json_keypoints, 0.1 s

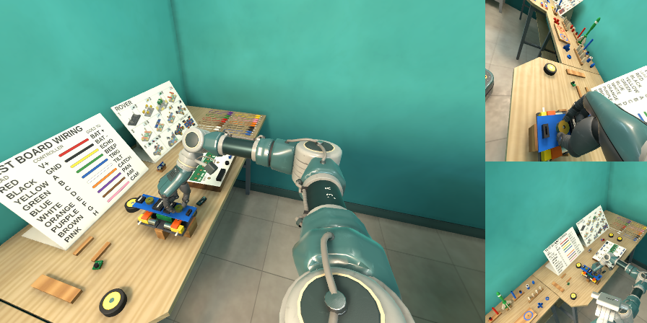R 529 -310 875, -1 0 -100, 30 95 0, 9, tips 14 30 124, 15 63 125, 6 45 63, -10 43 56, -22 42 51. Base. Head -53 37. Camera 105 -75 1382, 48 -64 -60, -80 -60 0
{"arm": {"points": [529.7, -311.0, 994.6, 524.5, -324.5, 874.5, 533.4, -296.4, 874.6], "thumb": [14.3, 29.7, 123.8], "index": [15.1, 63.3, 125.3], "middle": [6.0, 44.9, 62.6], "ring": [-10.5, 43.2, 56.1], "little": [-22.0, 41.5, 51.0]}, "base": [0.0, 0.0, 0.000], "head": [-0.931, 0.638]}

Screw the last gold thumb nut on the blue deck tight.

{"arm": {"points": [529.7, -310.6, 994.8, 526.5, -320.3, 874.8, 532.4, -301.2, 874.8], "thumb": [20.3, 45.7, 118.8], "index": [17.1, 49.3, 120.3], "middle": [6.0, 45.0, 62.6], "ring": [-10.2, 43.2, 55.9], "little": [-21.3, 40.7, 51.7]}, "base": [-0.1, 0.1, 0.000], "head": [-0.928, 0.639]}
